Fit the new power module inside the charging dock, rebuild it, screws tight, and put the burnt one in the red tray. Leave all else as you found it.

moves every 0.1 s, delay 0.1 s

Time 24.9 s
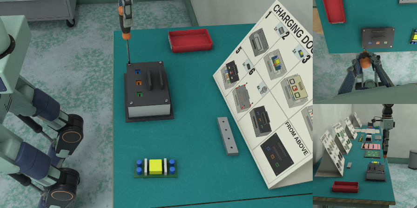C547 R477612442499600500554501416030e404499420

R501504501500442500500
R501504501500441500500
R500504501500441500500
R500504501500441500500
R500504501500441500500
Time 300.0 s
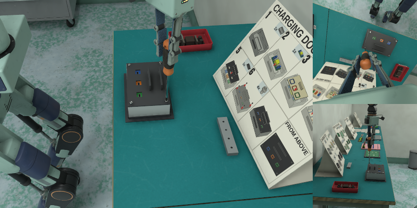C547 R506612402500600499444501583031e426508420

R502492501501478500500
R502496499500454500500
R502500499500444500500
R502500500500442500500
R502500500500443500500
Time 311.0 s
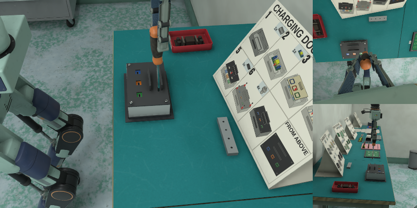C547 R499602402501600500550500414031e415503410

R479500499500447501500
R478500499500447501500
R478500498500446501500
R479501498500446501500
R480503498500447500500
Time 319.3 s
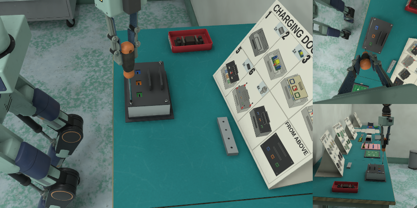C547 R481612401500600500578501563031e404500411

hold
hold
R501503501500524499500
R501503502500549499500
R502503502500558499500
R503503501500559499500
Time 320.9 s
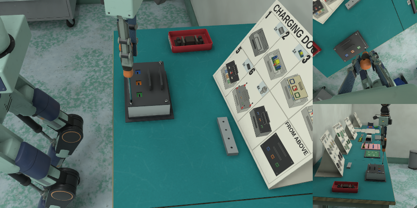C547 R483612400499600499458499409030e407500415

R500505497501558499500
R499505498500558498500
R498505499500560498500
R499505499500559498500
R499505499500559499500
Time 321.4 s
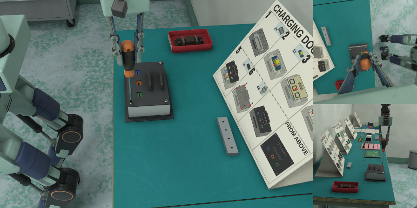C547 R482612399499600500400499496030e407500416

R498505500500559499500
R498505501500559498500
R498504501500554498500
R499499501500534499500
R501494500500508499500
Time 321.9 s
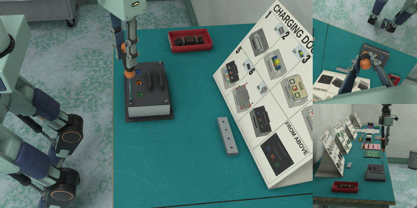C547 R481612399499600500446500584030e406500418

R502493500500478499500
R502496500500454500500
R503500499500444500500
R503501500500442500500
R503500501500442500500
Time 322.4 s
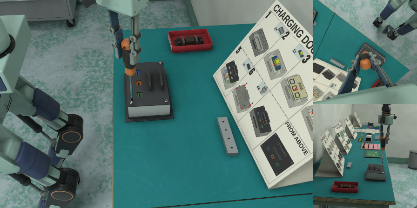C547 R482610399500600500406500534031e406500417

R502499501499443500500
R502500501499442500500
R502500502500442501500
R502500503500443501500
R501500503500443500500
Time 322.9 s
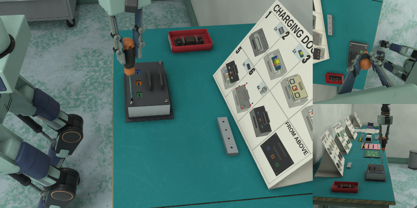C547 R484610399500600500427500431031e406500416

R499500503500442500500e498500494
R499500503500442501500
R499500502500443501500
R499501503500442500500
R497500502500442500500
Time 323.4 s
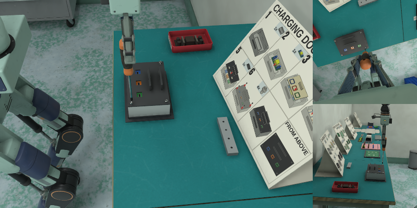C547 R483610401500600500529500404031e406500414

R497500501500443500500
R497500501500442500500
R497500500499442500500
R496500500499441501500
R497500499500442501500
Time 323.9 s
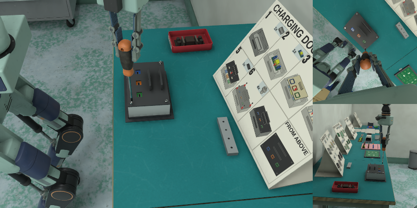C547 R482610402500600500599500483031e404499413

R498500498500443500500
R498501497500445500500
R498505498500466500500
R500509500
hold
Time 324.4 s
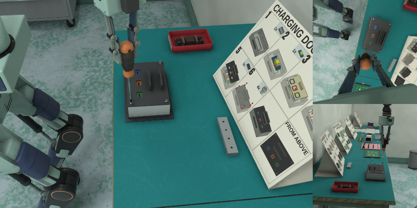C547 R480612401500600500578500563031e404500412

R500505500500500500500
hold
hold
R501505501500525500500
R502505501500550500500
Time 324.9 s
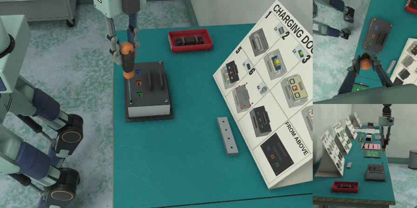C547 R481612401500600500581500559031e404500413

R503505502500558500500
R503505501500559499500
R502505501500559499500
R503505500500559499500
R503505499501559499500
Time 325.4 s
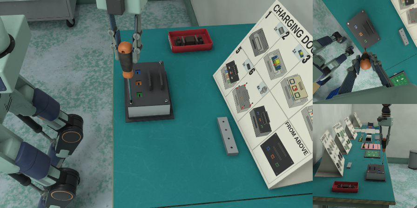C547 R482612402500600499590499456031e405500414

R503505499501560499500
R503505499501559499500
R503505499500559499500
R502505498501559499500
R501505498501559499500
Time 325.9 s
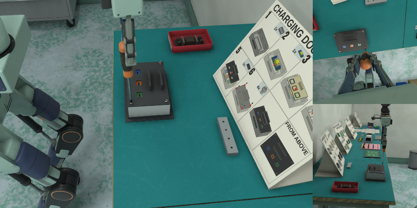C547 R483612401499600499502499400031e407500415

R501505498501560499500
R500505498500559499500
R500505498500559498500
R499505498500559498500
R499505498500559498500
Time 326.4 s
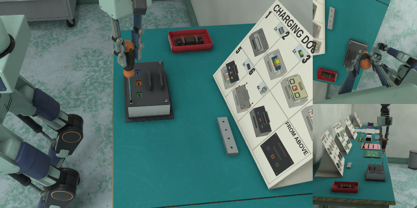C547 R483612399499600499411499454031e408500416

R499505499500559498500
R499505500500559498500
R498505500500559498500
R498505500500559498500
R499504501500555499500
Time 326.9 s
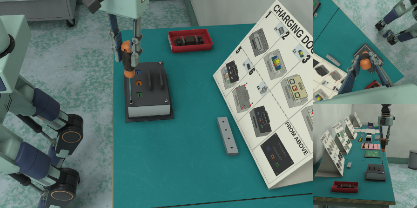C547 R481612399499600500419500559031e407500418

R500499501500534499500
R501494500500508499500
R502493499500478499500
R502496500500454500500
R502500500500445500500
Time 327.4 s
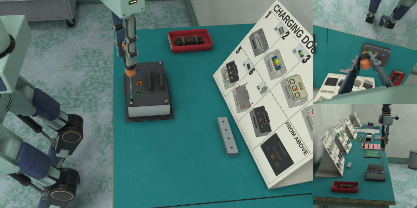C547 R482610399500600500429500571031e405500418

R503500500500442500500
R502500501500443501500
R502500501500443501500
R502500502500443500500
R502500502500443500500
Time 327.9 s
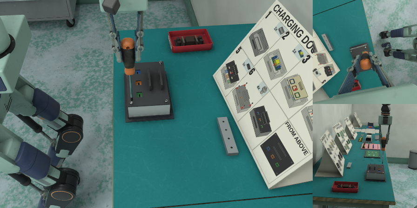C547 R483610399500600500405500469031e406500417

R501500502500443500500
R500501502500442500500
R500500503500441500500e498500494
R499500503499442500500
R499500502499443501500
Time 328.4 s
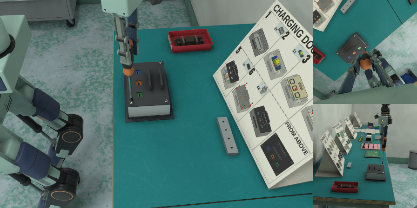C547 R483610401500600500485500401031e405500415

R498500502500442501500
R498500501500443501500
R497500501500442500500
R497500501500442500500
R497500500500442500500
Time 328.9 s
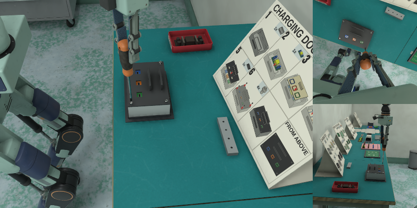C547 R482610402500600500582500442031e404500414

R498500499500442501500
R498500499499443501500
R498500498499442500500
R498501498500446500500
R499505499500467500500
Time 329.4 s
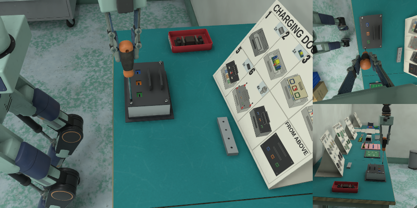C547 R481611401500600499588500547031e403499413

R500509499500489500500
R500507500
hold
hold
R501505501500525500500
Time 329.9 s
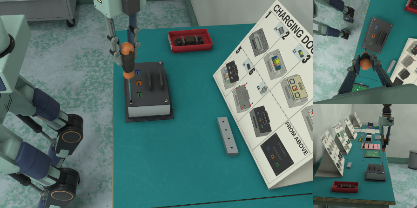C547 R481612401500600500578500563031e404500413

R502505502500550500500
R502505502500559499500
R502505501500559499500
R503505501501559499500
R503505500501558499500
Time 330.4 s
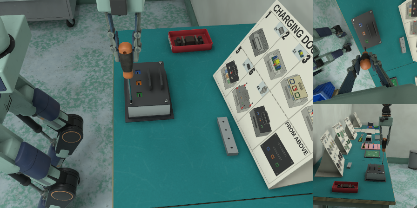C547 R481612401500600499597500477031e405500414

R503505500501559499500
R503505500501559499500
R503505499501559499500
R502505499501559499500
R502505499501560499500
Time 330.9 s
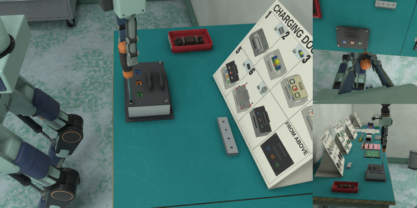C547 R483612401500600499523499403031e407500415

R502505499501559499500
R501505498501559499500
R500505498501559498500
R500505499501559498500
R500505499501559498500
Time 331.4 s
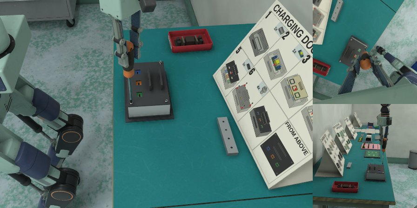C547 R483612399500600499423499436031e408500417

R500505499501559498500
R499505499501560498500
R499505500500559498500
R499505500500559498500
R499505501500559498500
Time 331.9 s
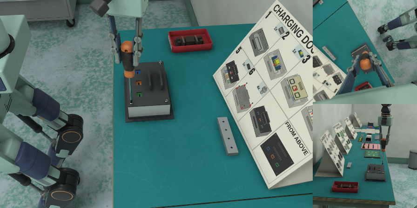C547 R482612399499600500408499539031e407500418

R499504501500556498500
R500499501500534499500
R501494500500509499500
R502493500500478499500
R502496500500454500500
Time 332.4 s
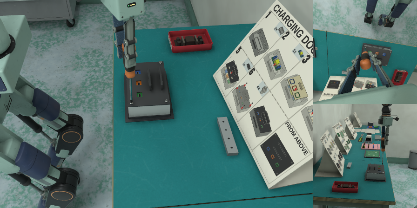C547 R482611399500600500444500583031e405500419

R503500500500444500500
R503501500500442500500
R502500500500442500500
R502500501500442501500
R502500502499442501500
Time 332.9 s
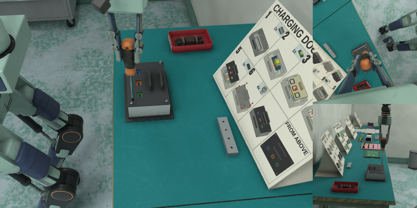C547 R483610399501600500400501491031e406500418

R501500502500442500500
R500500502500441500500
R500500502500442500500
R500500503500442501500
R499500503500443501500
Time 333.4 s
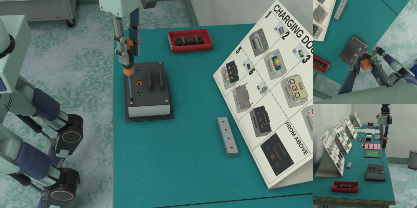C547 R483610400500600500463500407031e406500417

R499500503500442500500
R498500502500442500500
R498500501499442500500
R498500500500443500500
R497500500500442501500
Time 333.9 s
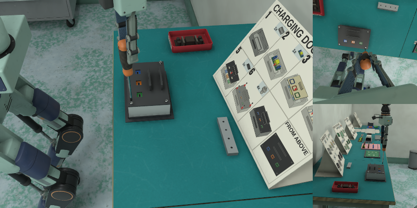C547 R482611402500600500567500426031e405500416

R497500500500442501500
R497500500500442500500
R498500499500442500500
R498500498499443500500
R499501498500447500500
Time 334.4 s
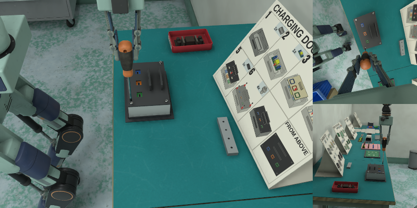C547 R481611401500600500596500527031e404499415

R499505498500467500500
R500509499500488500500e503501494
hold
R500505500
hold
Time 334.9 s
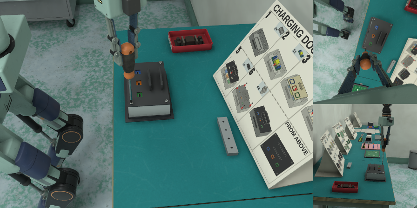C547 R481612401500600500578500563031e404500413

hold
R501505501500525500500
R502505501500550500500
R502505502500557500500
R502505501500558499500
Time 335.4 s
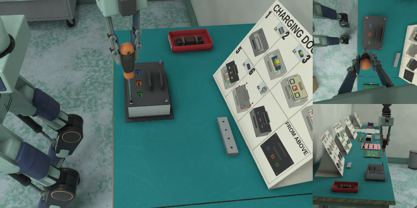C547 R481612401500600500598500521031e405500414

R502505501500559499500
R503505500501559500500
R503505500501559500500
R502505500501559499500
R502505500501560499500
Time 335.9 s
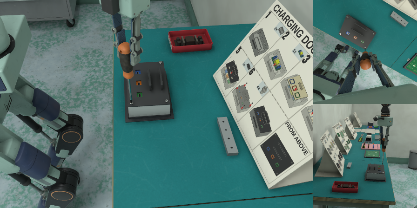C547 R483612401500600499563500422031e407500415

R502505499501559499500
R502505499501559499500
R501505499501559499500
R501505499501559499500
R500505499501560498500
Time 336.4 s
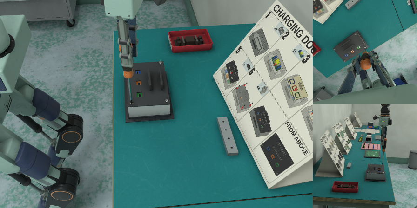C547 R483612400499600499458499409031e408500417

R500505499501559498500
R500505499501559498500
R500505499501559499500
R499505500501559498500
R499505500500559498500
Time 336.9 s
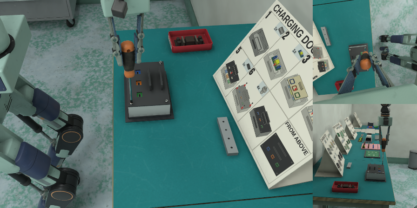C547 R482612399499600500400499496031e408500418

R499505501500560498500
R499505501500559498500
R499504501500555498500
R500499500500535499500
R501494500500509499500
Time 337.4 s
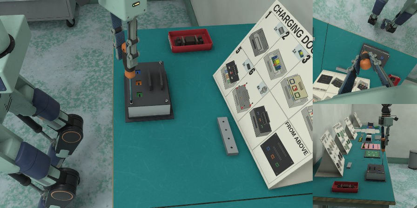C547 R481612399499600500446500584031e407500420

R502493500500478499500
R501497500500454499500
R502500500500444500500
R502500500500442501500
R502500501500443501500
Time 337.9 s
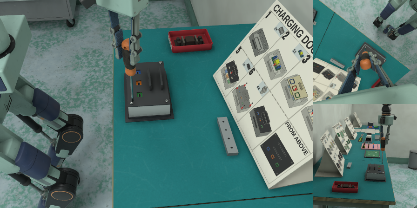C547 R482610399500600500406500534031e406500419

R502500501500442500500
R502500501500441500500
R501500502500442500500
R501500502500442500500
R501500502500442500500
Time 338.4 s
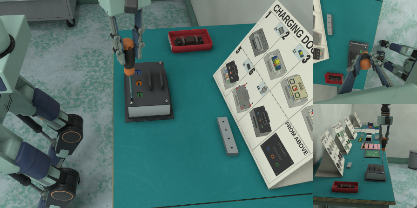C547 R483611400500600500427500431031e406500417

R500500502499442501500
R499500502499443501500
R499500502500442500500
R498500502500442500500
R498500502500442500500
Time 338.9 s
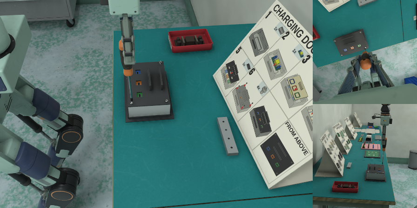C547 R483611401500600500529500404031e406500416

R498500501500443501500
R498500500500442501500
R498500500500442500500
R497500499500442500500
R497500499499442500500
